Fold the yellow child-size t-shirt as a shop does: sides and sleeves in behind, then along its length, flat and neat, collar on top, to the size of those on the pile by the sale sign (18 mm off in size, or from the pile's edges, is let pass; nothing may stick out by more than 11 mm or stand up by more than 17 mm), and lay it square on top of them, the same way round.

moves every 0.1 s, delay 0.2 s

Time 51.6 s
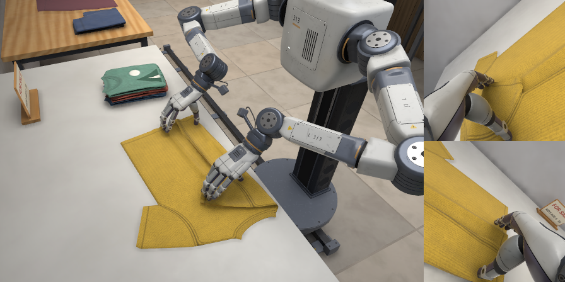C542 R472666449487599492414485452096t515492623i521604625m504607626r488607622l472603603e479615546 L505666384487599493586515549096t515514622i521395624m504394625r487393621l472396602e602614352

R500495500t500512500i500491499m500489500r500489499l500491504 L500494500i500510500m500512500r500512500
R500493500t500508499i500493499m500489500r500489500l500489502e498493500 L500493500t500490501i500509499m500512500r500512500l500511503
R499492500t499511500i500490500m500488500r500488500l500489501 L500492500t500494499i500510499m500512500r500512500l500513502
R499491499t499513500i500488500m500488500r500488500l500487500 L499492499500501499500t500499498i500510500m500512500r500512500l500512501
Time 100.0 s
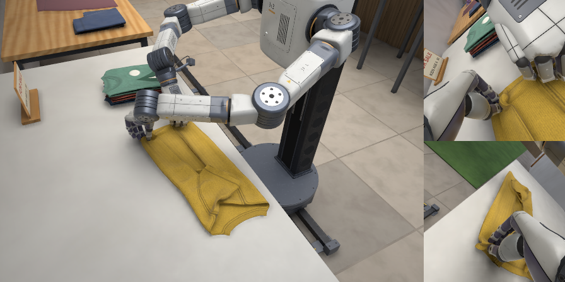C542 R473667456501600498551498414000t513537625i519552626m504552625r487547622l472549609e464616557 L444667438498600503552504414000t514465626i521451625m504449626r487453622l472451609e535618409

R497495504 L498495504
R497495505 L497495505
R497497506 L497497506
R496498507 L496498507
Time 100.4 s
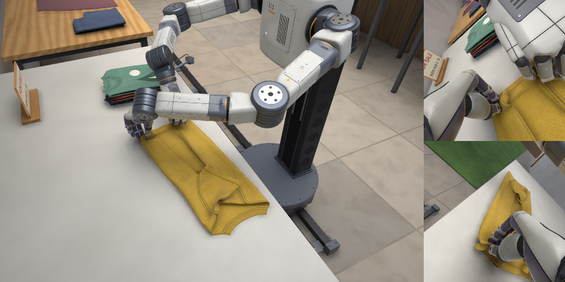C542 R472665457501600498552498414000t513537625i519552626m504552625r487547622l472549609e464614558 L443665439498600503552504414000t514464626i521451625m504449626r487453622l472451609e534616409

R495499508 L495499508
R495499508 L494499509
R495499508 L494499509
R495499508 L495499508
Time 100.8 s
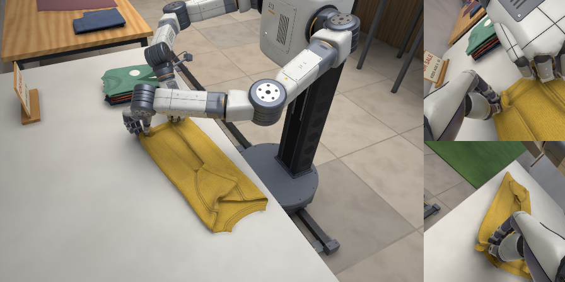C542 R471665459501600498552498414000t513537625i519552626m504552625r487547622l472549609e463614560 L442665442498600503552504414000t514464626i521451625m504449626r487453622l472451609e533616411

R496500507 L496499506
L498500504
R499500501
hold
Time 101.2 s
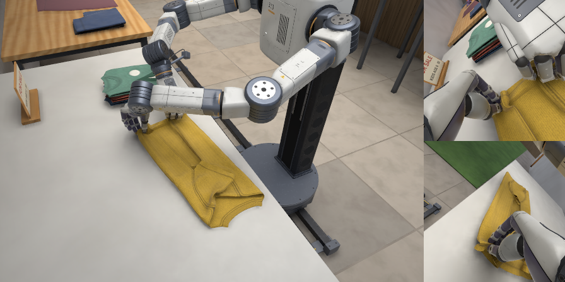C542 R469664463501600498551498414000t513537625i519552626m504552625r487547622l472549609e463614564 L439664445498600503551504414000t514464626i521451625m504449626r487453622l472451609e530615413

R500500500
L500500500
R501498499 L501497499
R503494496501499501500 L503493496499499500500
R505491494502498501500 L505490493499498500500
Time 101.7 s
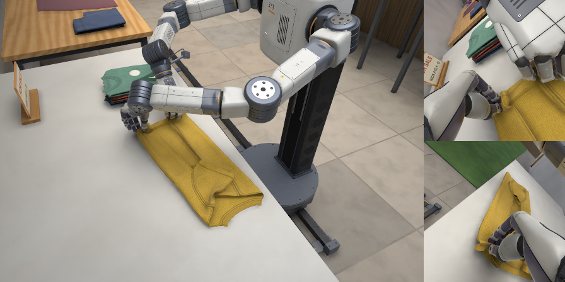C542 R469664463501600498552498414000t513537625i519552626m504552625r487547622l472549609e463614564 L439664446498600503551504414000t514464626i521451625m504449626r487453622l472451609e530616413

R506489492502498501500 L506488491500498500500
R506488491502498501500 L507487491501498500500
R507486490502498501500 L507486490500498500500
R508485489502498501500 L508485488500498500500
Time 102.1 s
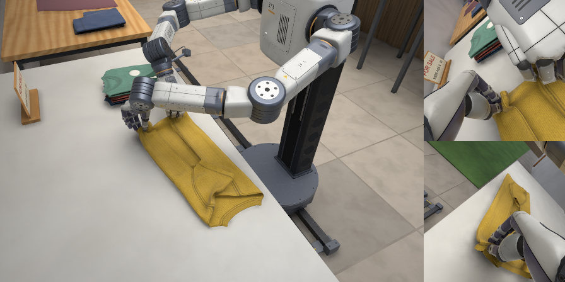C542 R471660460500600501554501416000t513537625i519552626m504552625r487547622l472549609e463611559 L441660442498600503554503416000t514464626i521451625m504449626r487453622l472451609e533614409

R509484487 L509483487
R509483486501500501500 L510482486
R510482485e501487484 L510482485501500500500
R511481484e501484484 L510482484
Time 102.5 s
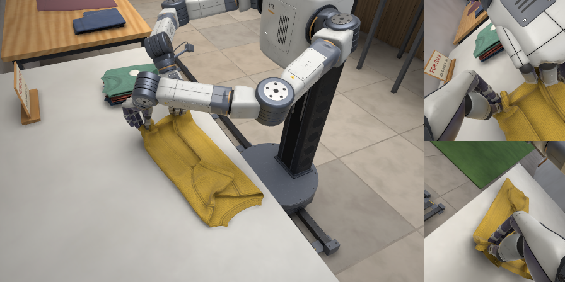C542 R474654455499600503555503417000t513537625i519552626m504552625r487547622l472549609e463607553 L445653438498600503555504417000t514464626i521451625m504449626r487453622l472451609e538611404

R512481483e503486482 L511482483501500501500e512490487
R512481482501500501500 L512482483
R512481482 L512482483
R512482482 L511483483
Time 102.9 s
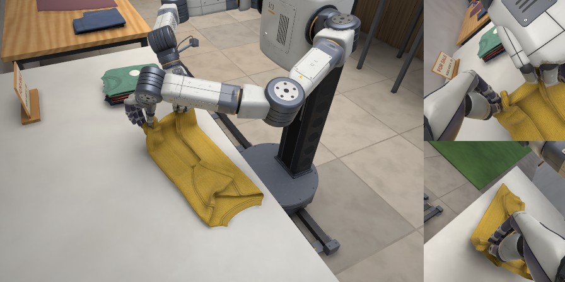C542 R479646449498600504555504417000t513537625i519552626m504552625r487547622l472549609e464601545 L450646431497600504555505417000t514464626i521451625m504449626r487453622l472451609e542607399

R511484483 L511484484501500500500
R511485484 L510485484
R511485484 L510486484
R510486485501500501500 L510486484
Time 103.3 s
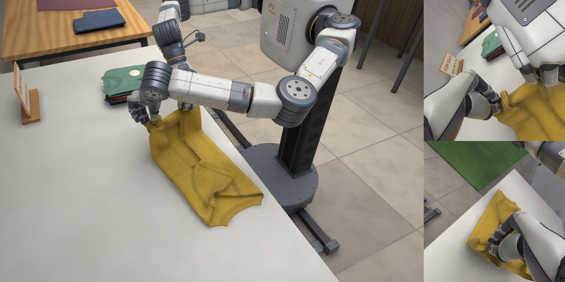C542 R483639442497600504555505417000t513537625i519552626m504552625r487547622l472549609e466598539 L454639425497600505555506417000t514464626i521451625m504449626r487453622l472451609e546606397

R509487486 L510488486
R509490487 L509490487501500501500
R508490488 L508491489
R506493491 L505494492
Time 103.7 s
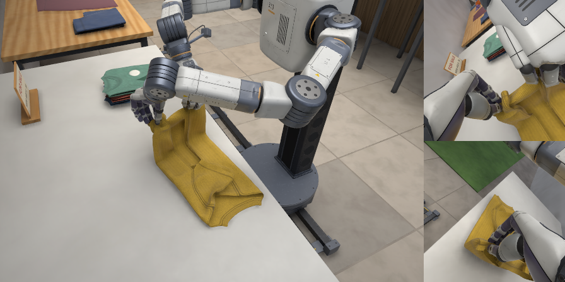C542 R487634436496600505555507417000t513537625i519552626m504552625r487547622l472549609e468594532 L458634418497600505556506417000t514464626i521451625m504449626r487453622l472451609e549604394

hold
L500499500
hold
hold
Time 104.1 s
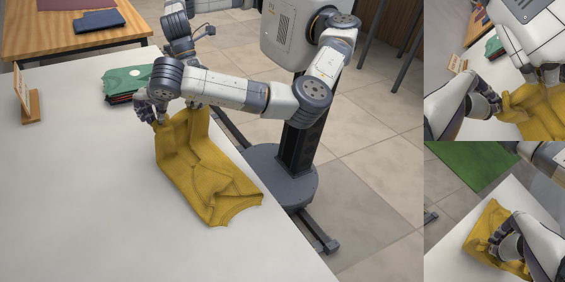C542 R490631432496600505555507417000t513537625i519552626m504552625r487547622l472549609e470593528 L460631415496600506555507417000t514464626i521451625m504449626r487453622l472451609e552603393

hold
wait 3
R499500501 L499500501 B500501500
R499500502 L499500502 B500502500
R498500503 L498500503 B500503500
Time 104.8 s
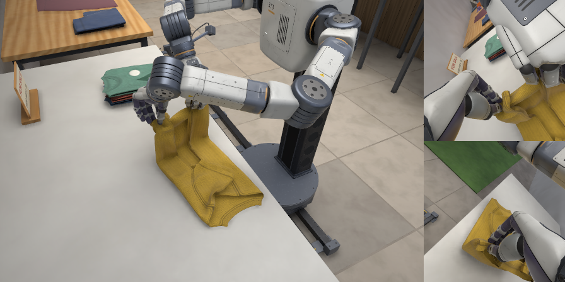C542 R489631432496600505555506417000t513537625i519552626m504552625r487547622l472549609e470593529 L460631415496600506555507417000t514464626i521451625m504449626r487453622l472451609e551603393

R498500504e498497503 L498500504 B500505500
R498500506e497495505 L497500505 B500506500
R497500506e497498505 L497500506 B500507500
R496500507 L497500508 B500508500
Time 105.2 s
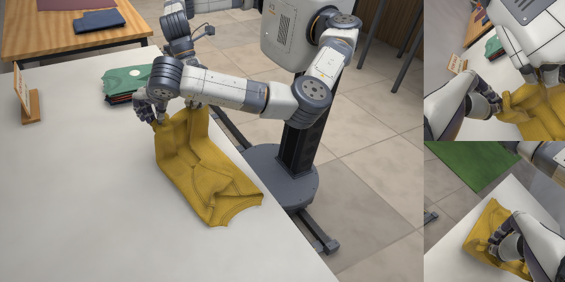C542 R489631432496600505555506417000t513537625i519552626m504552625r487547622l472549609e470592529 L460631415496600506555507417000t514464626i521451625m504449626r487453622l472451609e551603392

R496500509 L496500509 B500509500
R496499510 L495500509 B500510500
R495500511 L495500511 B500512500
R495500511 L495500512e494498503 B500513500
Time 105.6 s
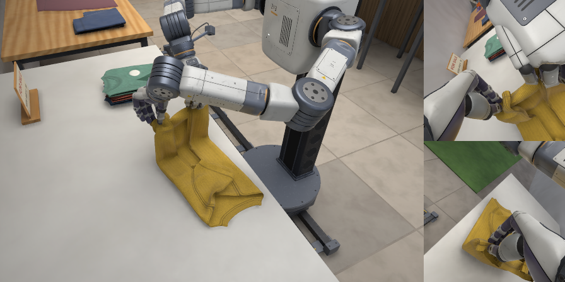C542 R489631433496600505555506417000t513537625i519552626m504552625r487547622l472549609e470592529 L460631415496600506555507417000t514464626i521451625m504449626r487453622l472451609e551603389

R494500512 L495500512e494497503 B500513500
R494500513 L494500512e495497503 B500513500
R493500514 L493500514 B500514500
R493500515 L493500515 B500515500
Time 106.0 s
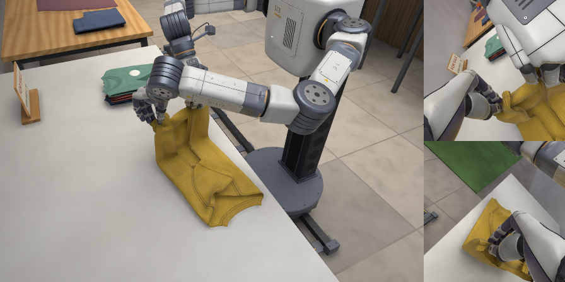C542 R489631432496600505555506417000t513537625i519552626m504552625r487547622l472549609e470593529 L460631415496600506555507417000t514464626i521451625m504449626r487453622l472451609e551602386

R493500514 L493500514 B500516500
R494500514 L493500514 B500517500
R493500516501500500500 L493500516 B500517500
R493500516 L493500516 B500517500
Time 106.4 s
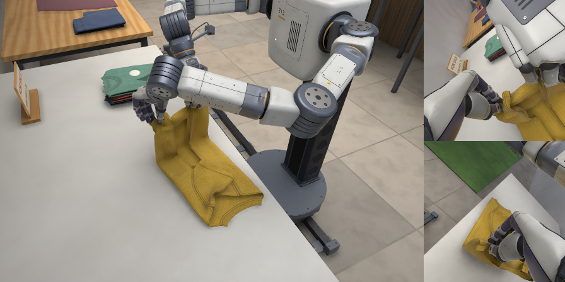C542 R489631433496600505555506417000t513537625i519552626m504552625r487547622l472549609e471594529 L460631415496600506555507417000t514464626i521451625m504449626r487453622l472451609e551602381

R492500516e496499516 L493500517 B500517500
R492500516e496498516 L492500516 B500517500
R492500516e497499516 L492500516 B500517500
R492500516e497501516 L492500516 B500517500
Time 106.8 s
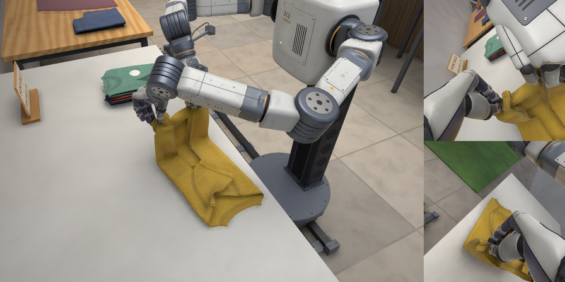C542 R489631433496600506555507417000t513537625i519552626m504552625r487547622l472549609e473594529 L460631415496600506555507417000t514464626i521451625m504449626r487453622l472451609e551602377

R493500516e498502516 L493500516 B500517500
R493500516e498501515 L493500516 B500517501
R493500515 L493499515 B500516501
R493500515 L493500515 B500516500
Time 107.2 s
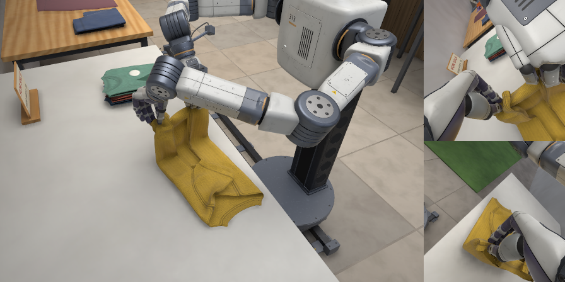C542 R489631433496600506555507417000t513537625i519552626m504552625r487547622l472549609e475594529 L460631416496600506555507417000t514464626i521451625m504449626r487453622l472451609e550602374

R493500515 L493500514 B500515500
R493500514 L494500514 B500515500
R494500513 L494500513 B500514500
R495500512 L494500513 B500514500
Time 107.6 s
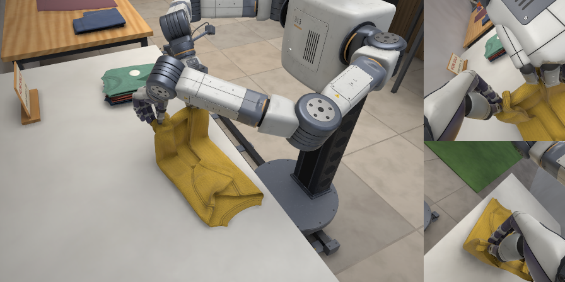C542 R489631433496600506555507417000t513537625i519552626m504552625r487547622l472549609e477595528 L460631415496600506556507417000t514464626i521451625m504449626r487453622l472451609e550602371

R495500512 L494500512 B500513500
R494500511 L495500511 B500511500
R495500510 L496500510 B500510500
R496500509 L496500509 B500509500
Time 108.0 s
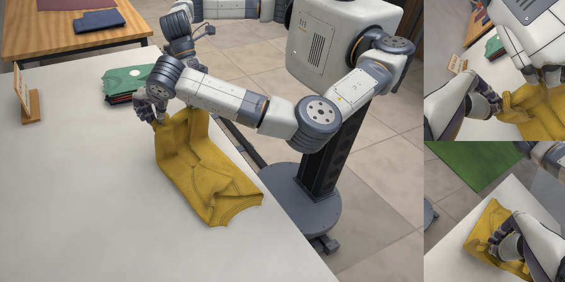C542 R489631433496600506555507417000t513537625i519552626m504552625r487547622l472549609e479595528 L460631415496600506555507417000t514464626i521451625m504449626r487453622l472451609e549601370

R496500508 L496500508 B500509500
R497500507 L497500507 B500508500
R498500506 L497500506 B500506500
R498500505 L498500504 B500505500
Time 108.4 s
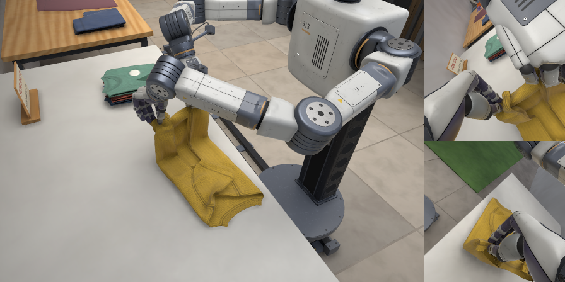C542 R489631433496600506555507417000t513537625i519552626m504552625r487547622l472549609e481596528 L460631416496600506555507417000t514464626i521451625m504449626r487453622l472451609e549601368

R498500504 L498500504 B500504500
hold
L499500501 B500501500
R499500501
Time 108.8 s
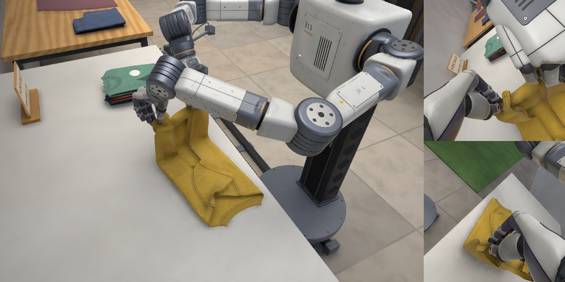C542 R489631433496600506555507417000t513537625i519552626m504552625r487547622l472549609e482596528 L460631415496600506555507417000t514464626i521451625m504449626r487453622l472451609e549601367

hold
hold
hold
hold
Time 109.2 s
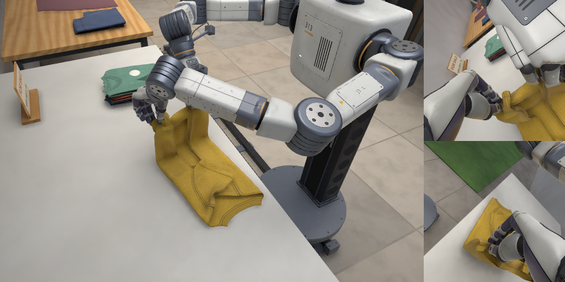C542 R489631433496600506555507417000t513537625i519552626m504552625r487547622l472549609e482596528 L460631415496600506556507417000t514464626i521451625m504449626r487453622l472451609e549601368

R504497494 L504497494
R508494488501500501500 L508494488501500500500
R510493483 L511493483501500501500
R511494482502500501500 L512495481502500501500
R512496482502500501500 L512496482
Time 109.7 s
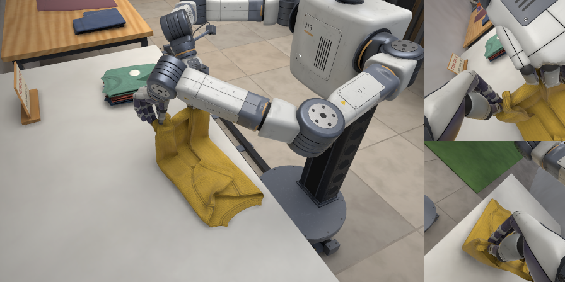C542 R491630431496600506555508417000t513537625i519552626m504552625r487547622l472549609e482595525 L461630413496600506555508417000t514464626i521451625m504449626r487453622l472451609e550601366

R512498481 L512499482501500501500
R512502481501500502500 L512501481502500501500
R514505480502500502500 L513504479503500501500
R514508479503500502500e503496476 L514508479503500501500
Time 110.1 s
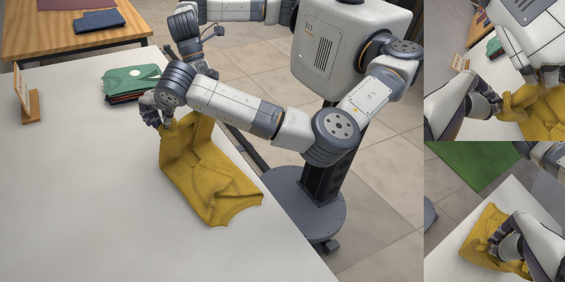C542 R495628423495599509555510417000t513537625i519552626m504552625r487547622l472549609e482593517 L466628406494599508555510417000t514464626i521451625m504449626r487453622l472451609e556602360

R514510479503500502500e504494475 L514511480503500502500
R513512480503500502500 L513512480503500502500e521508486
R513513481502500502500 L513513480503500502500
R513514481502500502500 L513514481503500502500
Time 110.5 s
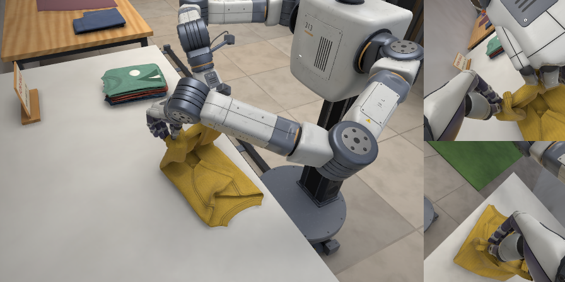C542 R501631415492599513555515418000t513537625i519552626m504552625r487547622l472549609e483592507 L472631397492599512555515418000t514464626i521451625m504449626r487453622l472451609e564607354

R513517482503500502500 L513518482503500502500
R512517481503500502500 L512518481503500502500
R512517482503500502500 L512518482503500502500
R512517483503500502500 L511517484503500502500
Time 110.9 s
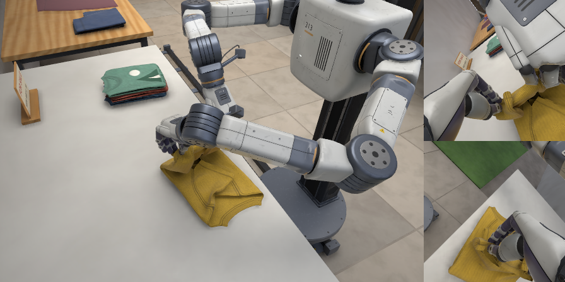C542 R507638406489598517554521419000t513537625i519552626m504552625r487547622l472549609e487593495 L478638388488598517555521419000t514464626i521451625m504449626r487453622l472451609e574613348

R511517484502500502500 L511516484503500502500
R511517484502500502500 L511517484503500502500
R510516485503500503500 L510517485503500502500
R510515486503500502500 L509516486503500501500
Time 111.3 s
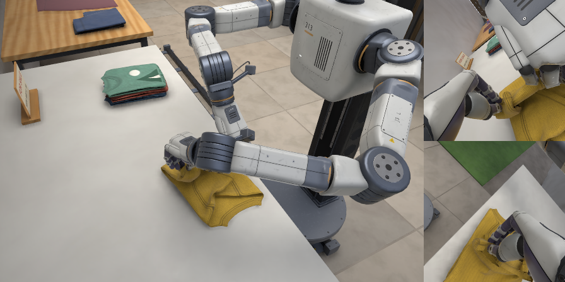C542 R512645399486597521554526420000t513537625i519552626m504552625r487547622l472549609e490595485 L483645381485597521554526420000t514464626i521451625m504449626r487453622l472451609e581618346

R509515487503500502500 L509515487502500501500
R508515488502500502500 L508514488502500502500
R507513489502500502500 L507514488502500502500
R507513490502500502500 L507513489502500501500
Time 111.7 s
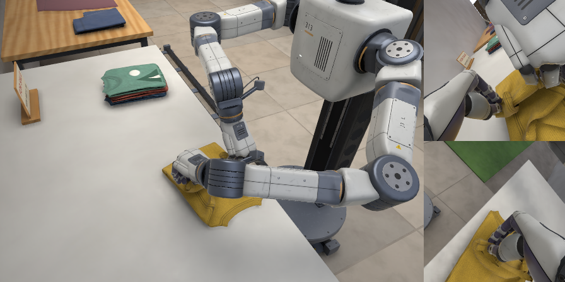C542 R515651394483595525553530421000t513537625i519552626m504552625r487547622l472549609e494597479 L486651376484595525553530421000t514464626i521451625m504449626r487453622l472451609e584621346

R506511491 L506511492502500501500
R504507495501500501500 L503506495e504501499
L501502498e501499499
R500500500 Le500498499
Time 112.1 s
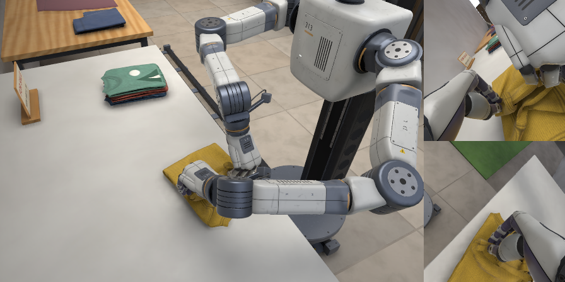C542 R518657389481594528552534422000t513537625i519552626m504552625r487547622l472549609e498599473 L489657372481594528553534422000t514464626i521451625m504449626r487453622l472451609e588624345

hold
hold
R501501498 L500502499501500501500
R501503497 L500503499502500501500
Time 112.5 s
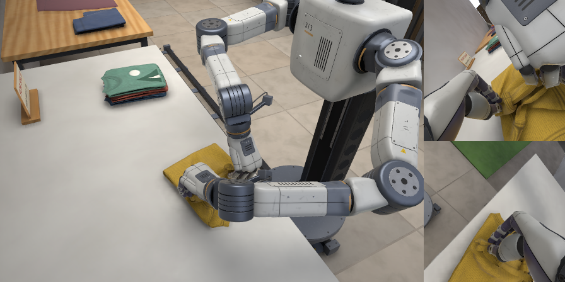C542 R518657389481594529552535422000t513537625i519552626m504552625r487547622l472549609e498599473 L489657372481594528553534422000t514464626i521451625m504449626r487453622l472451609e588623345

R502504495 L500505498502500501500
R502505495 L500505498502500501500
R503505495 L500506498502500502500
R503505495 L500505498502500502500
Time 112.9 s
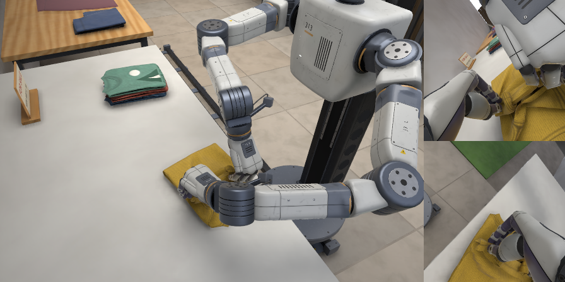C542 R519658388481594529552534422000t513537625i519552626m504552625r487547622l472549609e499599471 L489658371480593530552536423000t514464626i521451625m504449626r487453622l472451609e589624345

R502505495 L500505498502500501500
R501504495 L500503498502500501500
L500502499
hold
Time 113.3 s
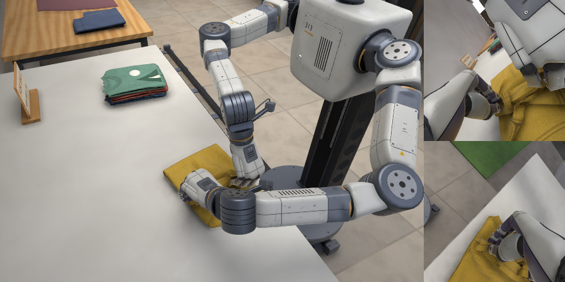C542 R520660385481594529552535422000t513537625i519552626m504552625r487547622l472549609e501601469 L489660370478592533551540424000t514464626i521451625m504449626r487453622l472451609e589627346

hold
hold
R501497500499500499500 L500498500499500499500
R501494500497500498500t504520493i501490496m500497498r500503500l500504501e496497504 L501494500497500498500t503478491i499509496m501503497r500497500l500496501
R500493500496500497500t502506497i502502499m500506499r500511501l499510501e494497508 L500492500496500497500t502493496i500496500m500494499r500492500l499490501
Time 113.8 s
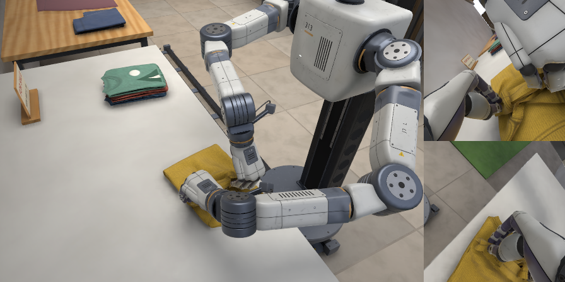C542 R520660385481594528552534422000t513537625i519552626m504552625r487547622l472549609e501601469 L489661370477592533551540424000t514464626i521451625m504449626r487453622l472451609e589626346

R499493501495500497500t502493499i502511500m500512500r500514501l499517501 L499492500495500497500t501505499i500490500m500487500r499483500l499484501
R499493501495500496500t501490499i502516500m500513500r500515501l500513500 L499493501494500496500t501508499i500483501m500486500r500487500l500484500
R498492501494500496500t501488500i501512499r501509499l501507499 L499492501493500496500t501510500i500483499m500490500r500491500l501490499
R499493502494500496500t500494500i500505499m500504500r501505499l501505499 L499493502494500496500t500505500i500490500m500496500r501495500
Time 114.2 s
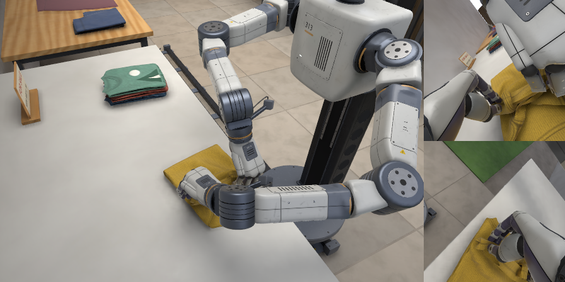C542 R520658385484596524553529420004t514538624i520556626m504558625r487556622l471558610e499600471 L489658370481594529552534422003t514464624i521448626m504443625r487445622l471442610e588624345

R499494503494500496500t500498501i500499500 L499493502494500495500i500497500
R498495503494500496500r500501500 L499494503493500495500i500501500r500498500
R497495504494500496500 L498494503493500496500
R497495504495500496500t500501500 L497495503494500496500
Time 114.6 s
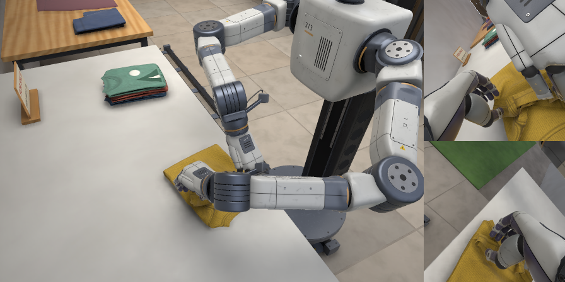C542 R520655385490598515555518418024t515527624i521567625m504566625r488566621l472568609e496602476 L489655370487597520554524419024t515473624i521433626m504434625r488435622l472432609e586620345

R497495504495500496500 L497495504494500496500
R497497504495500496500 L498496504494500496500
R498497504496500497500 L498497503495500497500
L498498502497500498500
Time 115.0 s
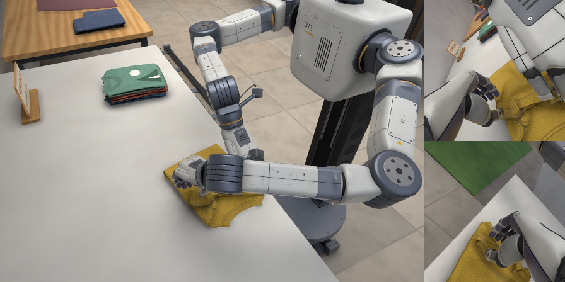C542 R519653387496600506556507417023t515527624i521565626m504566625r488566621l472568609e492605483 L488653372494599509556511418024t515472624i521434625m504434625r487434622l472432609e582616345

R500500500499500499500
hold
hold
R500500501498500499500t500494500i500506500m500505500r500506500l500506500 L501500502498500499500t500506500i500494500m500494500r500494500l500493500e499495499
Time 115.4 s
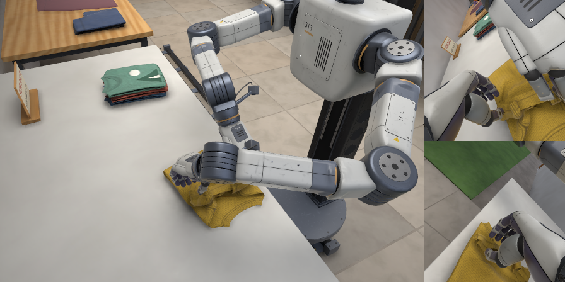C542 R518652387498600503556503417023t515528624i521565626m504566625r488566621l472568609e492606485 L488652372496600505556506417024t515472624i521434625m504434625r487434622l472432609e581615345

R500500502495500497500t500482500i500518500m500517500r500513501l500517500 L502500504496500497500t500518500i500482500m500483500r500482500l499482501e497492499
R500501502494500496500t500481500i500519500m500518500r500519500l500518500 L502500506494500496500t500519500i500481500m500483500r500482500l500481500
R501501502493500495500t500487500r500513500 L501501507492501495500t500513500m500487500r500487500
R501502501492500495500r500508499 L502502506491500494500
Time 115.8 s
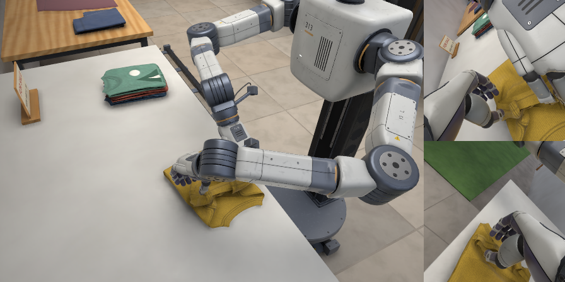C542 R518653388501600498556498417045t515517625i521577626m504577625r488575622l472580610e491609488 L488652373499600502556502417045t515483625i521423626m504423626r487423622l471420610e580612345

R501503501491500494500l501501500 L502502505491500494500i500499500l501499500
R500504502490500493500e498517516 L502502505491500494500
R500505502491500494500 L501504505491500493500
R500507501493500495500 L500505503491500494500
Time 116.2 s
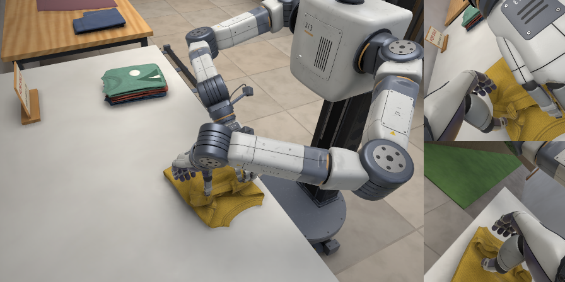C542 R519653388508599488555486418062t515508625i521585626m504585625r488586621l472588609e490614492 L489653375506599490555489417062t515492624i521414625m504415626r487414622l472412609e577610346

R501509499494500496500 L500507501492500495500
R501510498495500497500 L501509499494500496500
R501511498496500497500 L501511499495500497500
R501511499497500497500 L501511499496500497500
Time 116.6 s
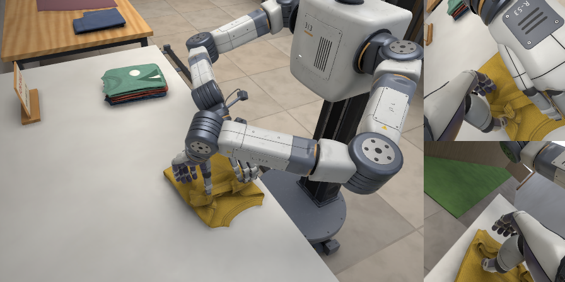C542 R520656387516596476553472420062t515508625i521585626m504585625r488586621l473588609e491622498 L490655375515596477554472420063t515492624i521415625m504414626r487414622l473412609e572608349

R500509499497500498500 L501510499497500497500
R500505499 L500506499498500499500
L500502500499500500500
hold
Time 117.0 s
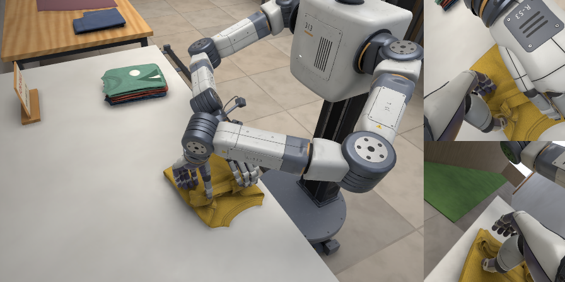C542 R520660387519594472552466422062t515508625i521585626m504585625r488586621l473588609e492627499 L490660375519594472552466422063t515492624i521415625m504414626r487414622l473412609e570609350

hold
R502500498 L501500497
R503500495 L503500494
R504500493 L505500492
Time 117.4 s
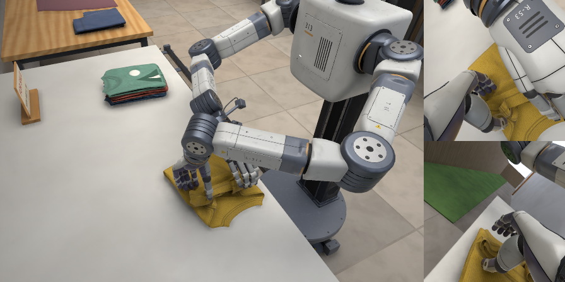C542 R520660387519594472552466422062t515508625i521585626m504585625r488586621l473588609e492627498 L491660375519594471552466422063t515492624i521415625m504414626r487414622l473412609e570609350

R504500493 L506500492
R505500493 L506500492
R505500493 L506500492
R505500493 L506500491
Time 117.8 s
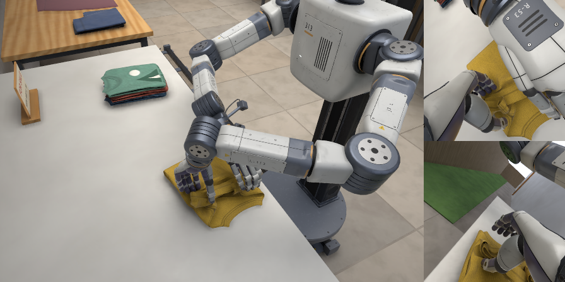C542 R522660384519594472552466422062t515508625i521585626m504585625r488586621l473588609e493627495 L493660372519594471552466422063t515492624i521414625m504414626r487414622l473412609e573609348

R505500493 L506500491
R505500492 L506500491
R505500493 L505500492
R504500494 L505501492e504497497
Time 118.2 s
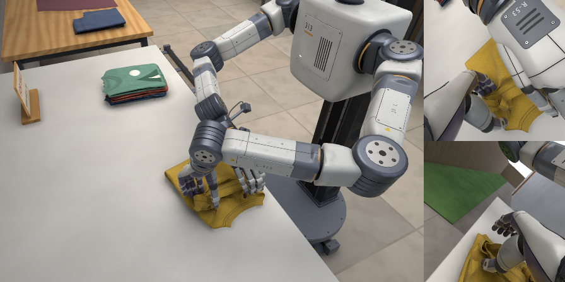C542 R524660381519594472552466422062t515508625i521585626m504585625r488586621l473588609e494627493 L495660368519594471552466422063t515492624i521414625m504414626r487414622l473412609e575609347

R504500494 L504501494e505496497
L503500496
hold
hold
